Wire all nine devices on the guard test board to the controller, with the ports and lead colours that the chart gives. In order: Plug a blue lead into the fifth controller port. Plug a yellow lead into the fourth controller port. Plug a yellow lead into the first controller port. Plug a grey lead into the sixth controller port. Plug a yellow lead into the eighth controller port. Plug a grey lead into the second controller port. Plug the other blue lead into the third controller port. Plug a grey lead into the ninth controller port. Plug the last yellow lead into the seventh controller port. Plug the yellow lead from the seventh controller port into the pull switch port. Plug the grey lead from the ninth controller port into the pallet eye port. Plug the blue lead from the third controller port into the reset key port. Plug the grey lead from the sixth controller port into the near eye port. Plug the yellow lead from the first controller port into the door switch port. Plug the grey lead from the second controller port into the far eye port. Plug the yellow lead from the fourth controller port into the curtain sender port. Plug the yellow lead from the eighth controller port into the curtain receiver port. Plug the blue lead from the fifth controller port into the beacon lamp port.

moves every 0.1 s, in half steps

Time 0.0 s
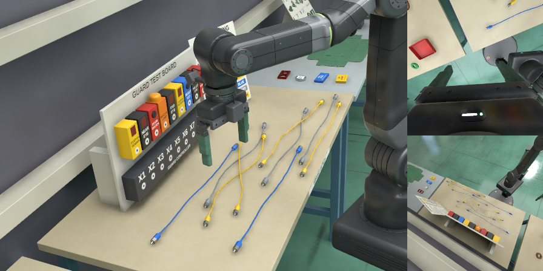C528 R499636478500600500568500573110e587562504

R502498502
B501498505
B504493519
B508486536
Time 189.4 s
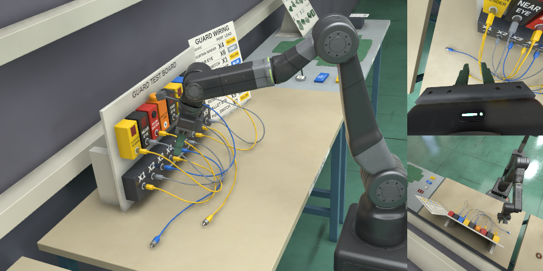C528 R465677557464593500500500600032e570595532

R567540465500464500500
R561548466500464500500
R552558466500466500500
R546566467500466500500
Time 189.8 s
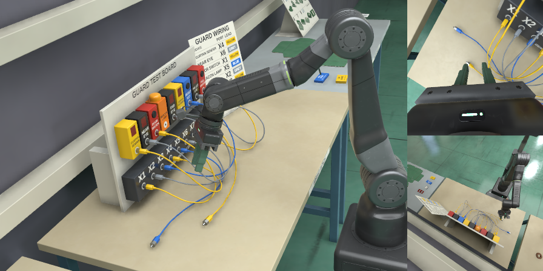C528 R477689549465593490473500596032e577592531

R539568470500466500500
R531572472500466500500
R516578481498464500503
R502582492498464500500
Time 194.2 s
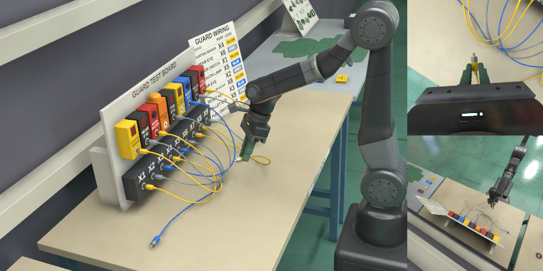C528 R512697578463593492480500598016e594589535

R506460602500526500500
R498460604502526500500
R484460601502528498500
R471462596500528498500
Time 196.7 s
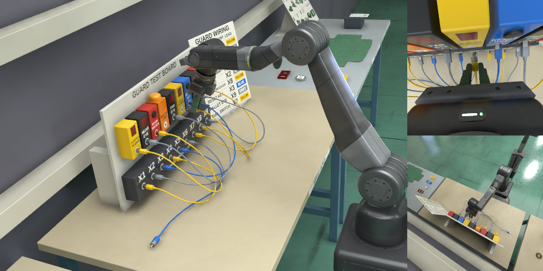C528 R474680635466593516542500591016e558605562

hold
R490498500498502498500
R481498502497502495500
R481498502499502496500
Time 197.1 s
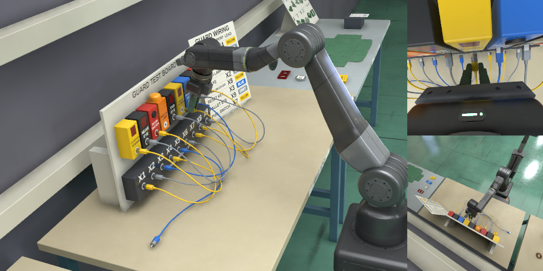C528 R471681636469594515543500590016e555607563

R485498503
R487496505
R487498505
R484498507
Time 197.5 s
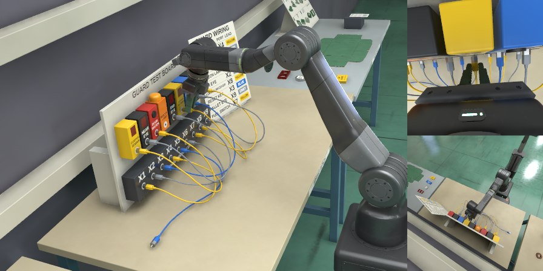C528 R469680637470594515544500590016e553609564

R482498508
hold
hold
R498498500
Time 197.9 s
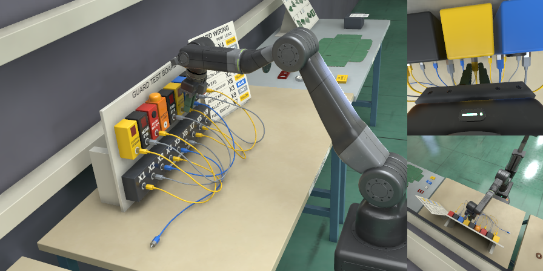C528 R468680637470594515544500590016e551610565

R503498497
R505496495
hold
hold
R505496497500500500513
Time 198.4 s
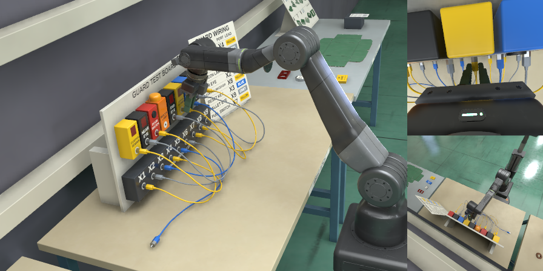C528 R468680637469594516544500590016e552609564

hold
hold
hold
hold
R503498497
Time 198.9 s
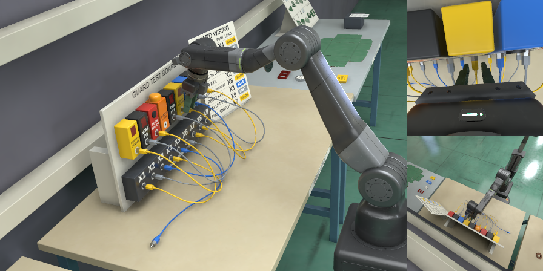C528 R469680637469594516544500590029e553609564

R507494495500498500500
R519480490
R529466478500494500500
R533462462500486500500
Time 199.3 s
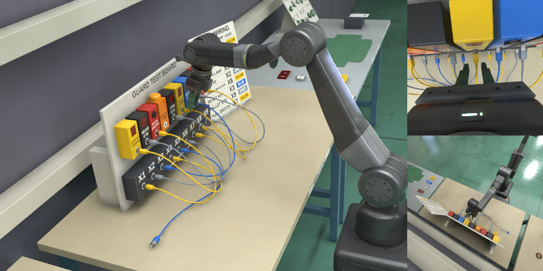C528 R473675633468594514541500591029e556606562

R527470442500478500500
R516484418500470500500
R505496401500466500500
R495504390500464502500
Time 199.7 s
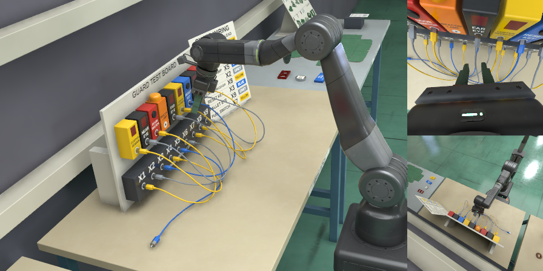C528 R476673615465594507519499598029e565600553

R490508387500462500500
R487512389498462500500
R485514390498462500500
R483514390498464502500
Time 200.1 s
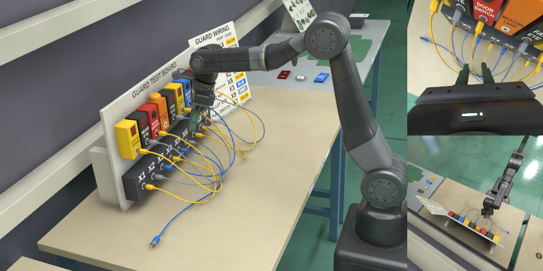C528 R472676591465594497490500599029e568596545

R479512391500464502500
R476514392500462500500
R474520394500462500500
R470524395498462502500
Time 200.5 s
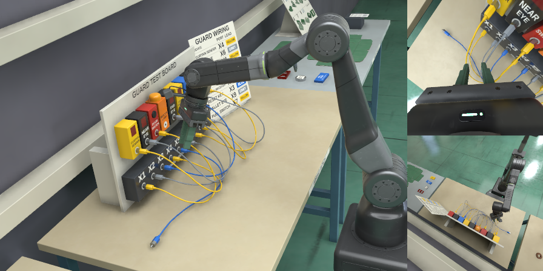C528 R467680567467593487462499593029e567596539

R467530399498462502500
R466534404500462500500
R463542408500464502500
R460550413498464502500
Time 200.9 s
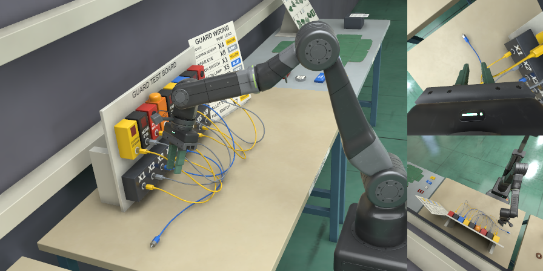C528 R458689546471593478437499578029e559599535

R456558421498462500500
R454566429498462500500
R457572435498462502500
R457576442500462502500
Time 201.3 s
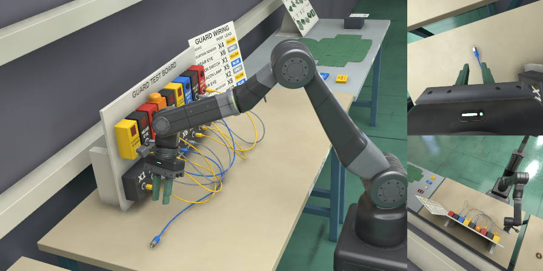C528 R448704530480593470417500556029e544607531

R465576453500466502500
R475576466498470502500
R485562482498478502500
R495542493
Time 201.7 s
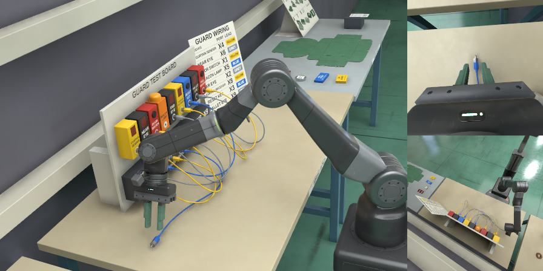C528 R442720524486593465408501539029e531618529

R502522498500498502500
R504510501
hold
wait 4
R503498503
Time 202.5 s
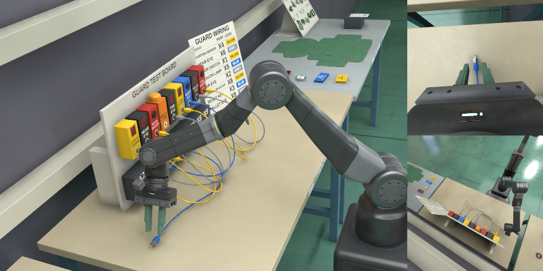C528 R443722524485593465408500539029e530619529

hold
hold
hold
R500508500
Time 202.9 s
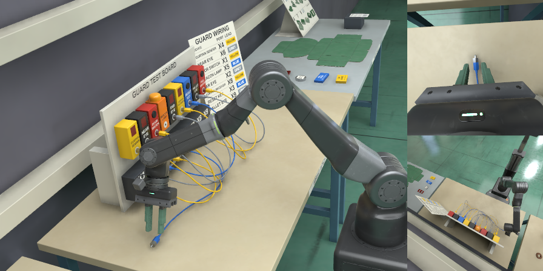C528 R443722524485593465408500539029e530619529

R500520500
R500528500
R502528502
R502522502
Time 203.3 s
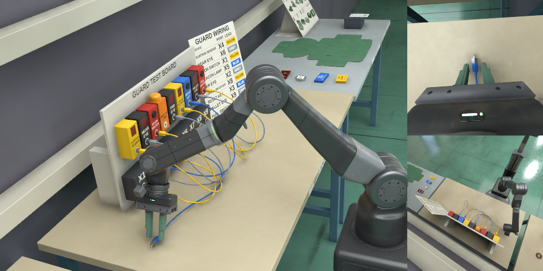C528 R442728524485593465408500539029e527622529

R502516500
hold
R504502501
R504498501500500500472
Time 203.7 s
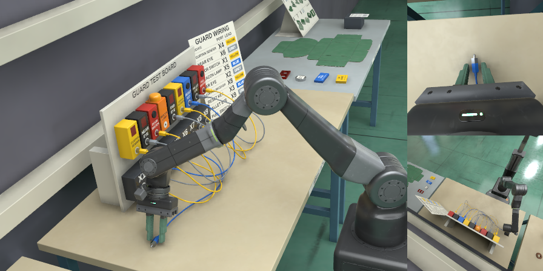C528 R442730524485593465408500539029e527623529

R502498500
hold
hold
hold
hold
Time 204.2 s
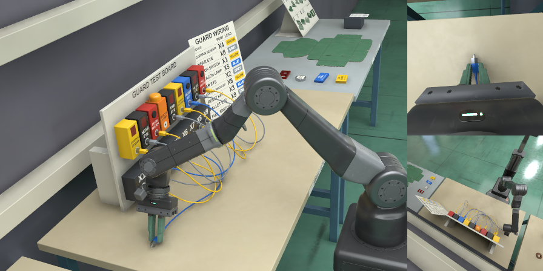C528 R442730524486593465408500539016e526623529

R504480501500502500500
R508460502500504500500
R521444505500512500500
R540440507500520500500
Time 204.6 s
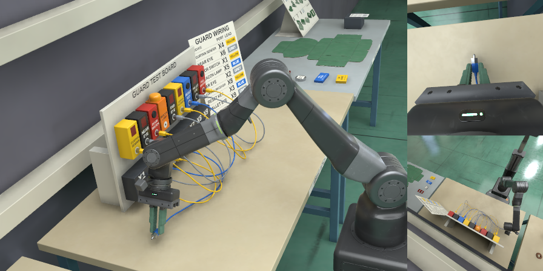C528 R445721525483593466411500545016e531618529

R563438512500528500500
R580438517500532500500
R587442525502534500500
R589448532500534498500
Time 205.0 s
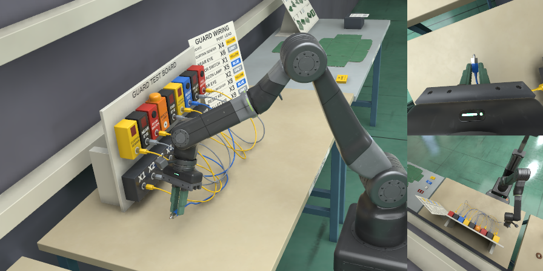C528 R462709529475593472424500566016e550604529

R588452540500534498500
R588456546500534500500
R585460551500534500500
R584462557500534498500
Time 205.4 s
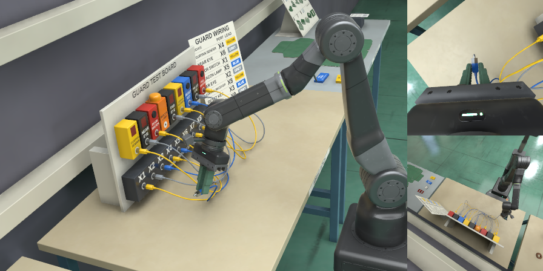C528 R481699540468592479444500583016e572594531

R580464565500534498500
R574464572500534498500
R567466578500534498500
R559466585502534500500
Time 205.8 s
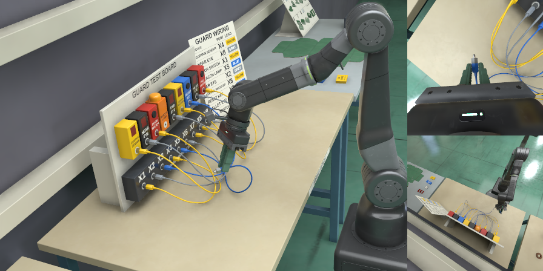C528 R497692556464593487468501595016e589590532

R545466592502534500500
R528466598500534498500
R499468600500534498500
R472468598502534498500
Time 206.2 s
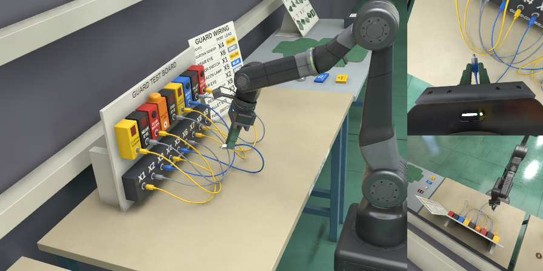C528 R500685577463593497493501600016e594589533

R450470589502534500500
R433474582502534500500
R423478573502534500500
R416482568500534500500
